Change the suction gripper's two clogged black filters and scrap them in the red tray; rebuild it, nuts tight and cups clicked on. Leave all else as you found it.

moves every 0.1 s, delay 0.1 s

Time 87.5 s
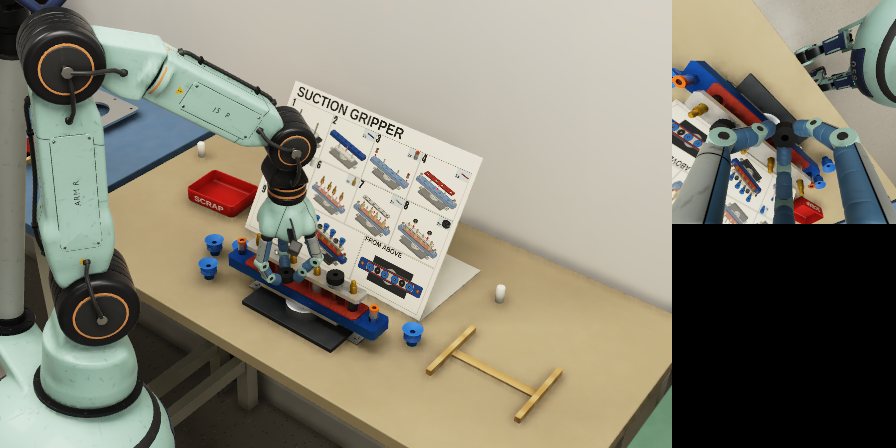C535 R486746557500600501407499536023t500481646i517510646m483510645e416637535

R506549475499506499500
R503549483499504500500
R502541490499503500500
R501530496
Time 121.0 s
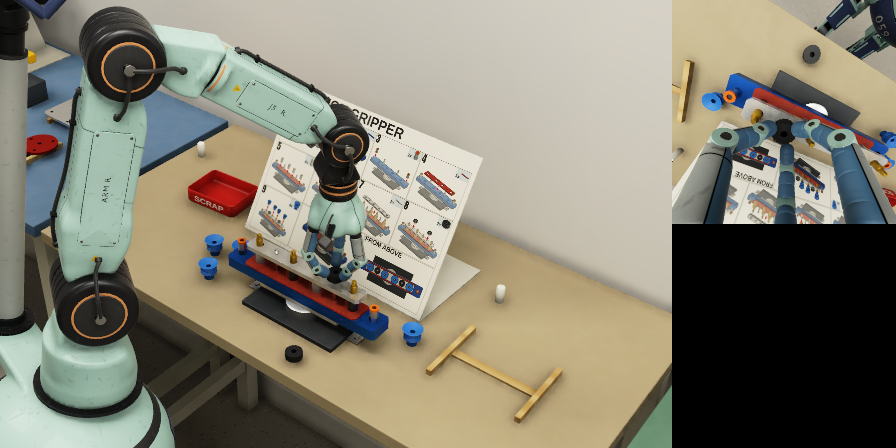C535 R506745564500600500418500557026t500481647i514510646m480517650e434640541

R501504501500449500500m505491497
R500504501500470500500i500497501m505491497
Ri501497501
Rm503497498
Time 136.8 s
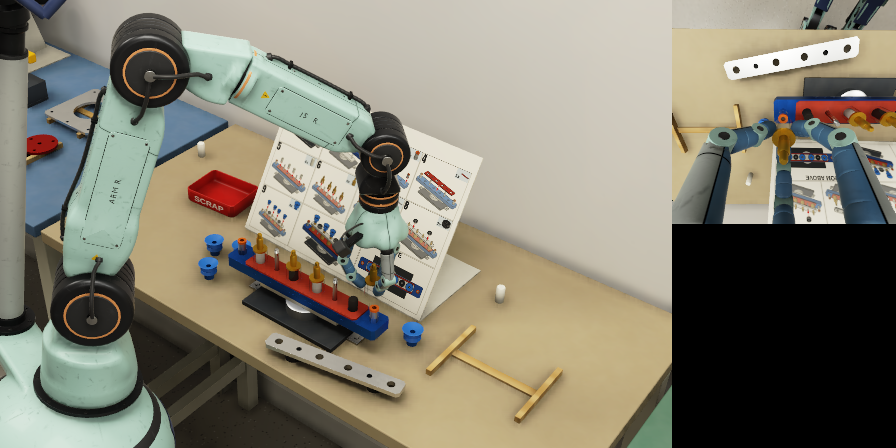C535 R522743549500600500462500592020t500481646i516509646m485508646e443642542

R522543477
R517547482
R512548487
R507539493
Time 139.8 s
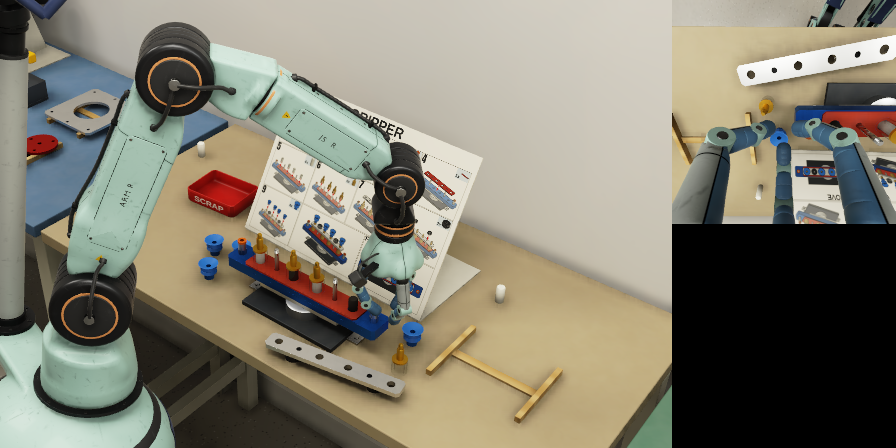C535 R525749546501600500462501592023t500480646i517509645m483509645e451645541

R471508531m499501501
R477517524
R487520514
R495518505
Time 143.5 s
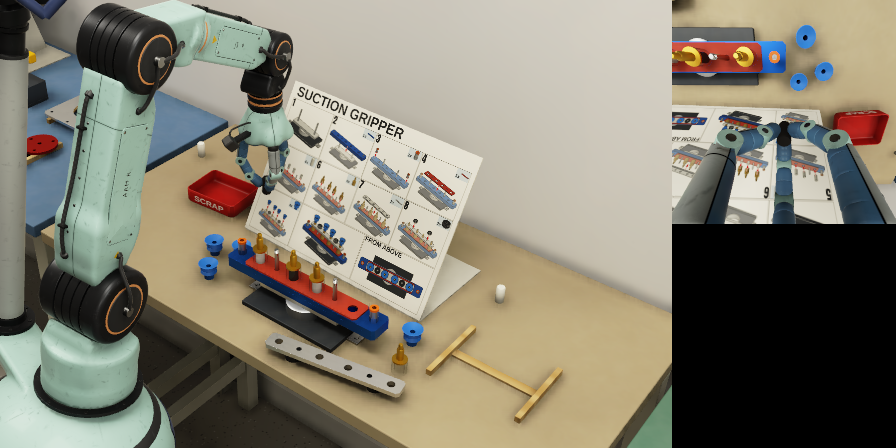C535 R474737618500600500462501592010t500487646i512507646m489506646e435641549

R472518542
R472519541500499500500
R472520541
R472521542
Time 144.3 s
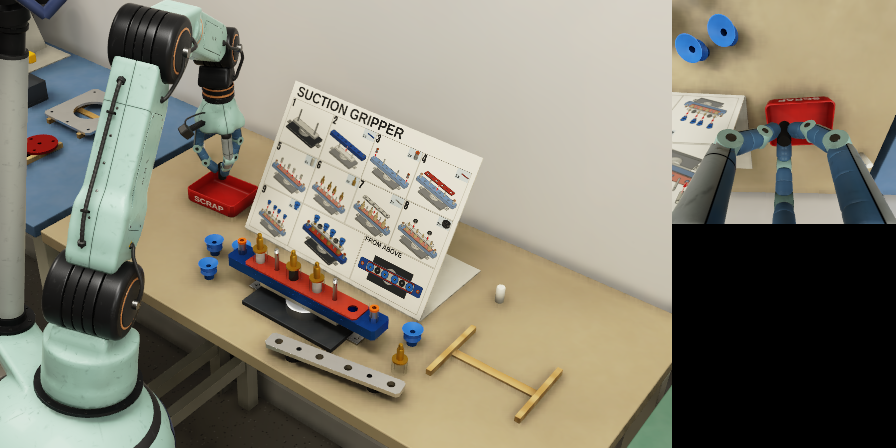C535 R450753654501600499461501592010t500487646i512507646m489506646e436653578

R488515518
R494509508t500510495i488493493m511493494
Rt500508496i490494495m508494496
hold
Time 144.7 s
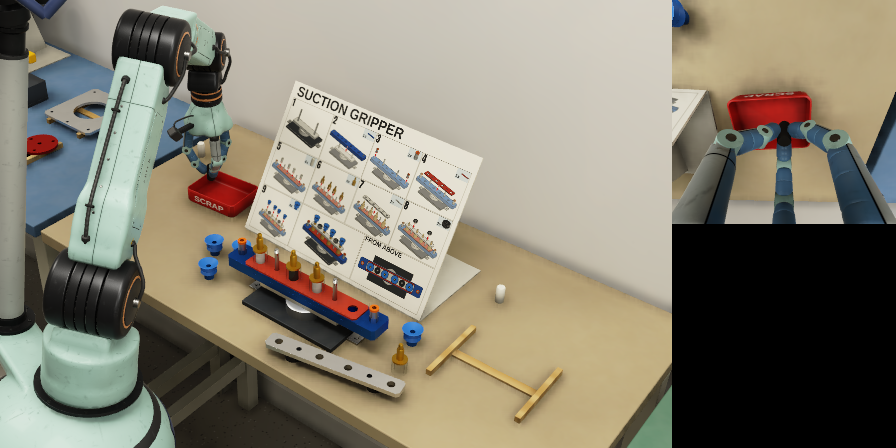C535 R444760663500600499461501592010t500487646i512507646m489506646e435658586

Rm509494495
R501501501
R503506504
R505512507
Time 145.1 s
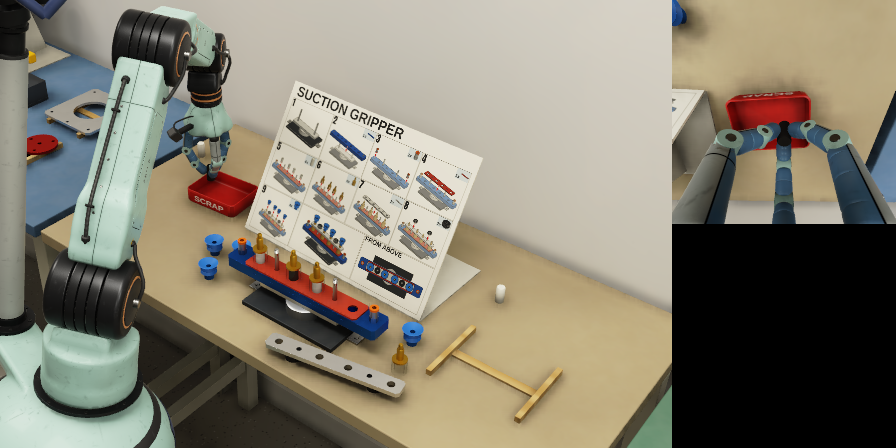C535 R444760663500600500461500592011t500487646i512507646m488507646e435658586

R504518506
R502521503
R501518500
R501513500
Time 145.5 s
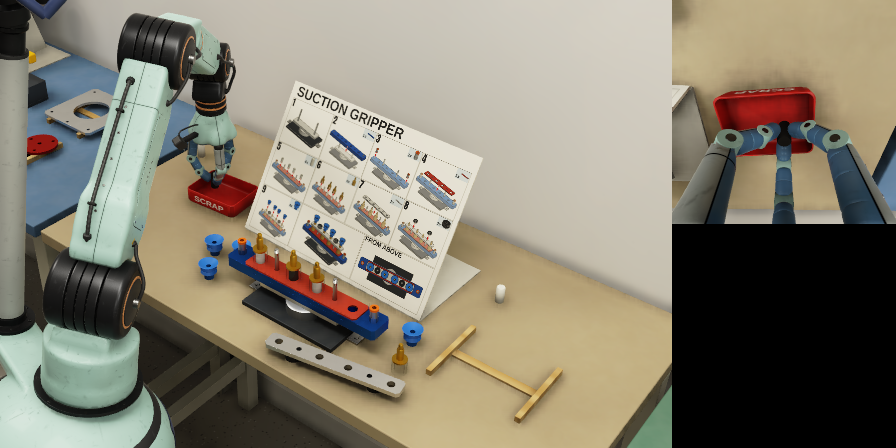C535 R446767665500600500461500592011t500487646i512507646m488507646e436662590

R500506500
hold
hold
hold
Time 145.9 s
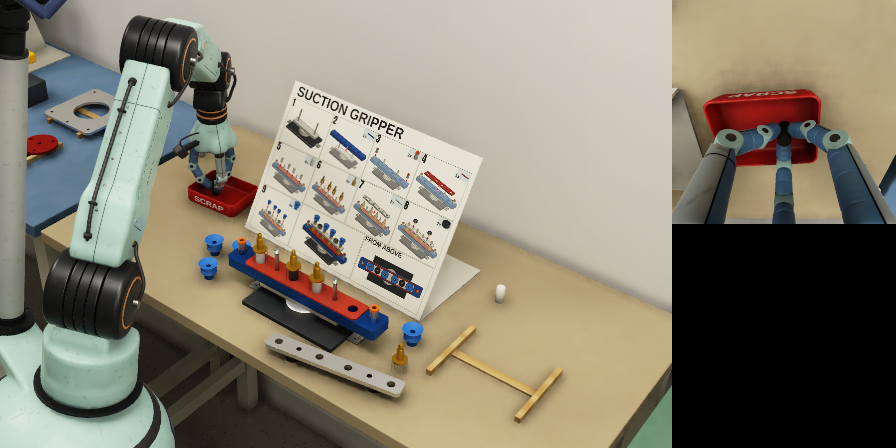C535 R446770665500600500461500592011t500487646i512507646m488506646e436663591

Rt500504498i495497498m505497498
Rt500501500i499500500m501500500
Rt500498500i502501500m498501500
Rt500496500i503502500m496502500
Ri503502499
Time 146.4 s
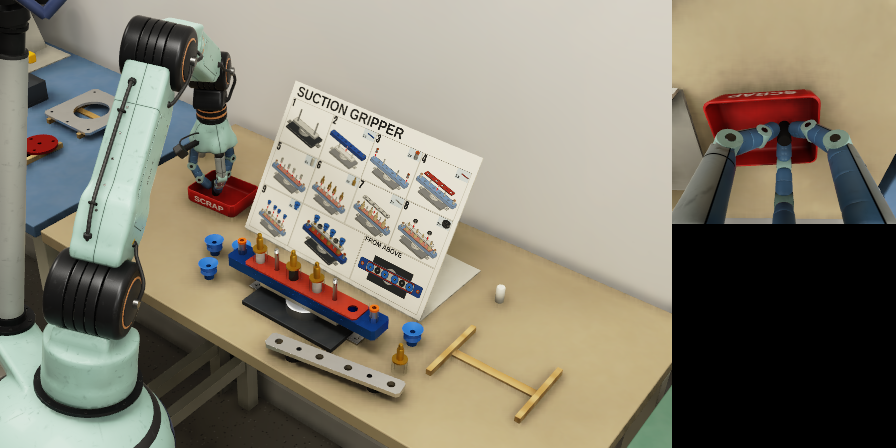C535 R446770665500600500461500592013t500485646i513508647m488507647e436663591

hold
Rt500499500m498501500
Rt500499500
Rt500499500
Rt500499500
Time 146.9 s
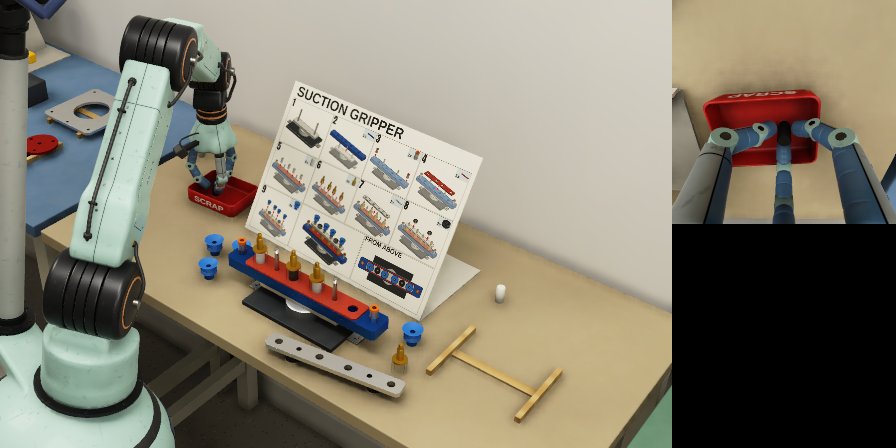C535 R446770665500600500461500592022t500481646i516509646m484509646e436663591

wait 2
R500490500t500497500i502501500m498501500
R500478499
R501466496m498501500
R503459490
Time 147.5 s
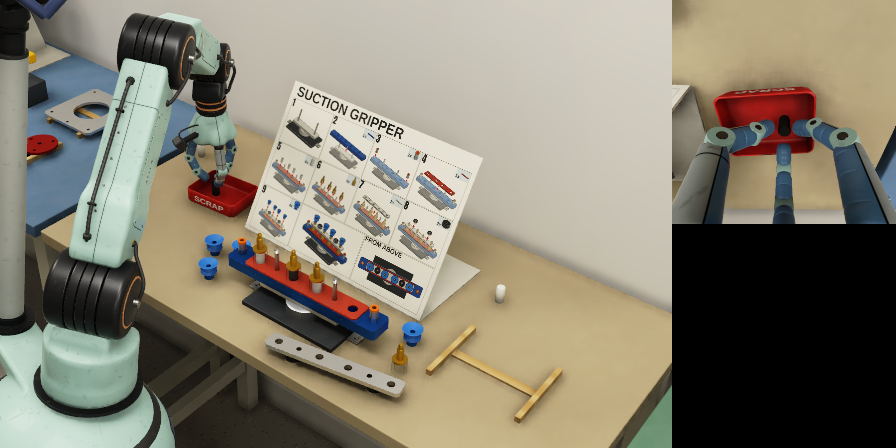C535 R446764665500600500461500592025t500479646i518510646m482510646e436661589

R507466474
R511478458
R514486451
R515488450
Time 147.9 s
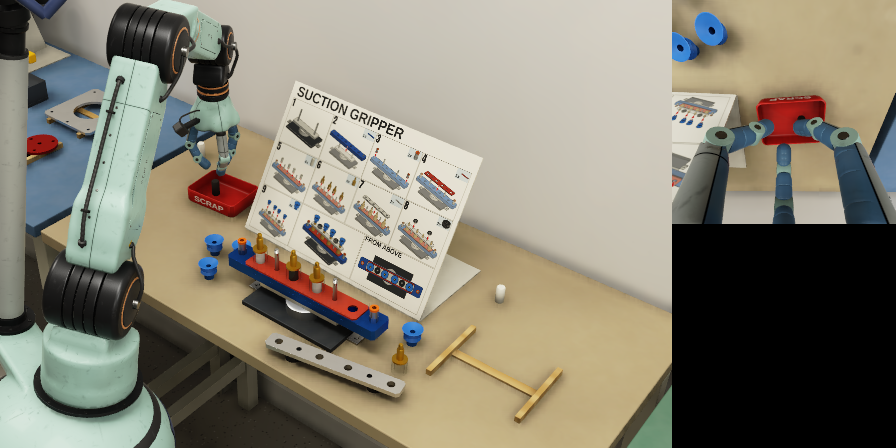C535 R449751652500600501461500592027t500478646i518510646m481511646e436652576

R516490451
R519491451
R523492452
R527494454
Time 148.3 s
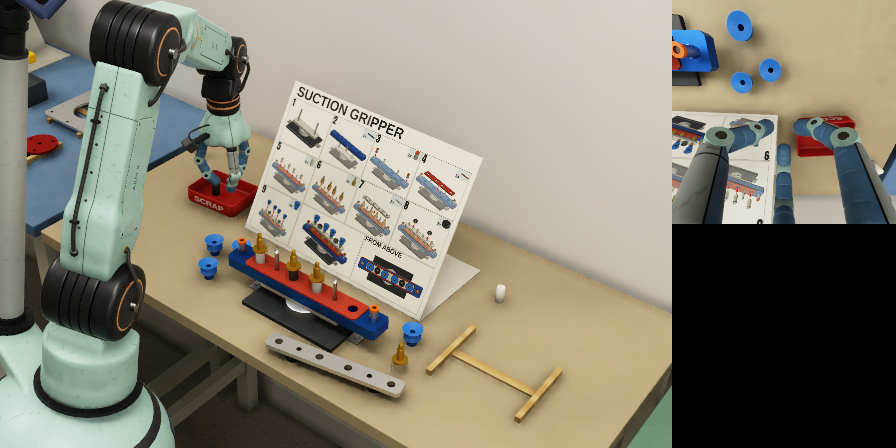C535 R457747630500600501461499592027t500478646i518510646m481510646e435644558

R532496457
R535497460
R538499463
R541500465
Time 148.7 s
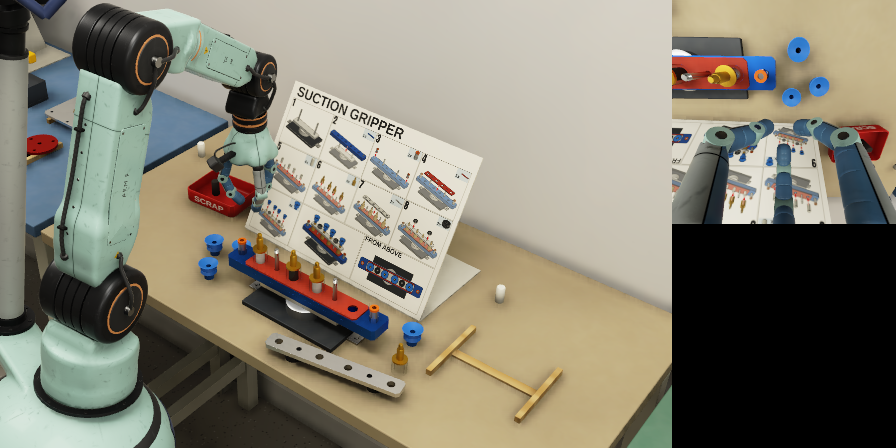C535 R470745612500600501461499592027t500478646i518510646m481510646e433640546

R543501467
R544501467500500500500
R543501468
R544501467
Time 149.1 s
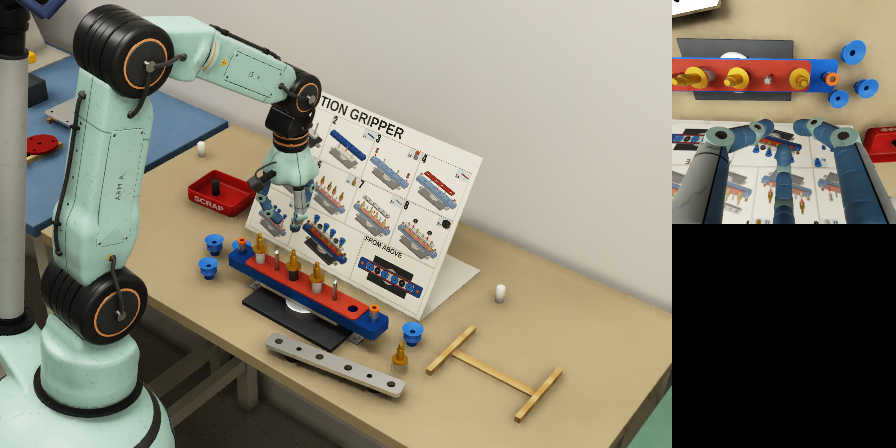C535 R488745597499600501461499592027t500478646i518510646m481510646e434640544

R544501467
R543501467
R543501468499499499500
R543502468499498499500
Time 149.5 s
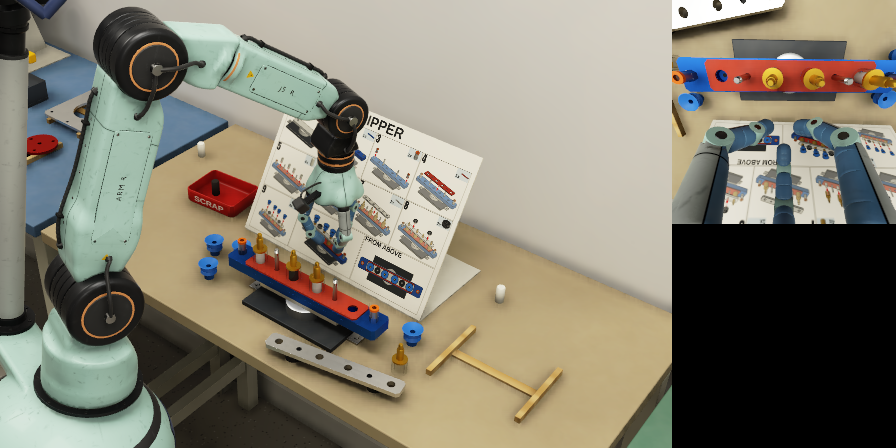C535 R507745582499600501461499592027t500478646i518510646m481510646e439641545

R543502467499496499500
R544502468500495499500
R546503472500495499500
R548505476499495499500
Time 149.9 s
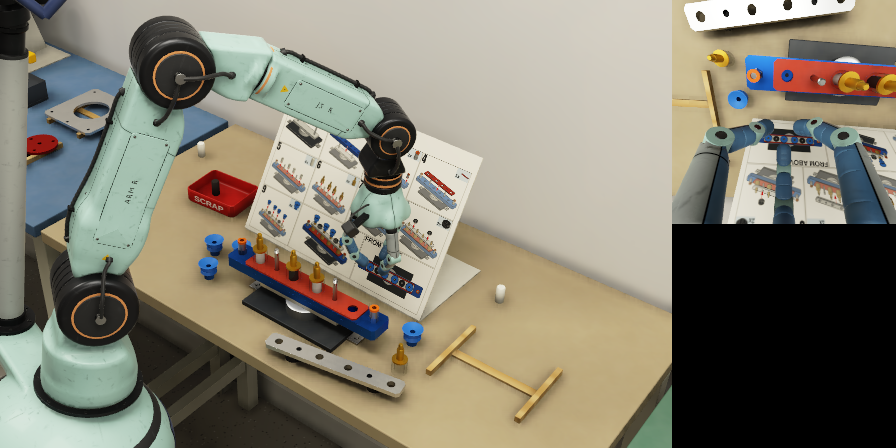C535 R525745568499600501455499590027t500478646i518510646m481510646e449645546

R550508483499496499500
R552511489500496499500
R552514496500495499500
R552515502500495499500
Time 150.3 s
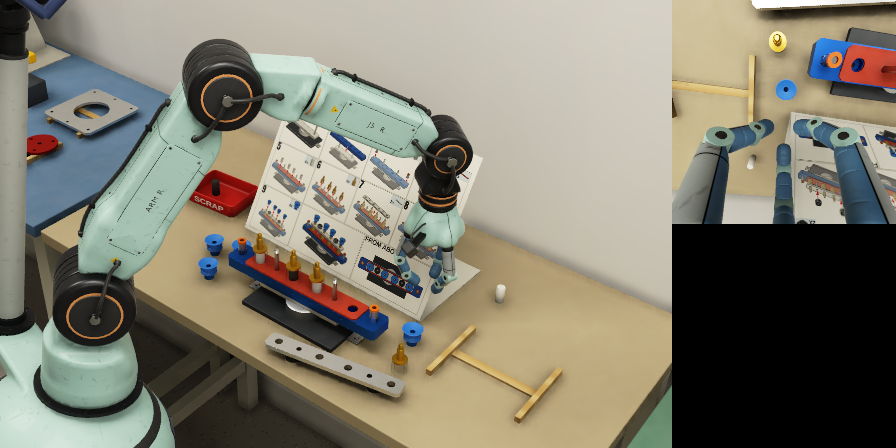C535 R546749562499600500450499586027t500478646i518510646m481510646e465653547

R552517509500495499500
R549518516500495499500
R543518526500495499500
R536517534500495499500
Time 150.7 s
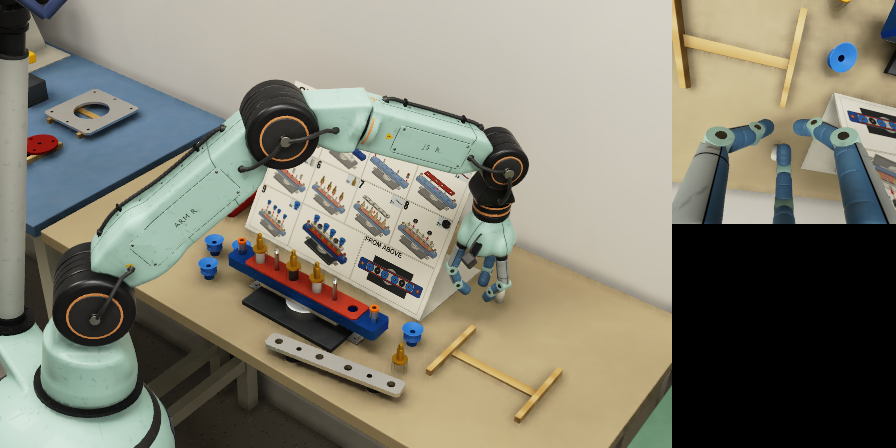C535 R568755566499600500443499582027t500478646i518510646m481510646e484669549

R528516540500496499500
R521515539500497499500
R512514530
R503513517
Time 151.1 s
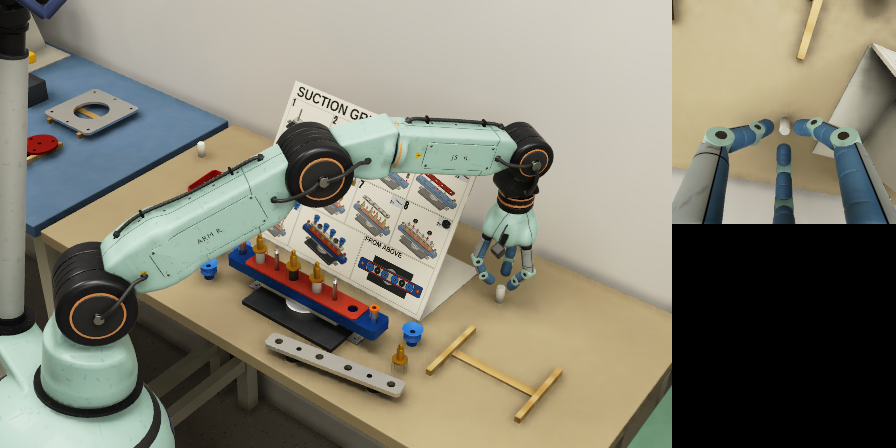C535 R579762582499600499439500579027t500478646i518510646m481510646e496690557

R499507507
hold
hold
R501501500
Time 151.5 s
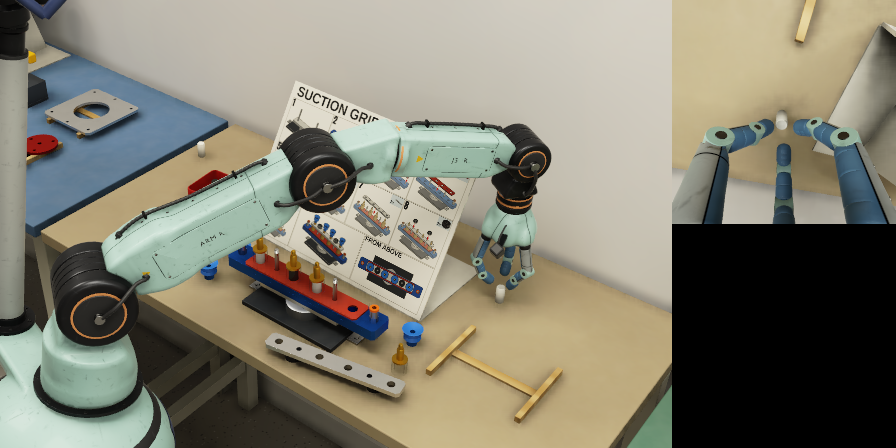C535 R579764585500600500439500579027t500478646i518510646m481510646e497694559

hold
R500500500
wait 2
R500502499
R501504497
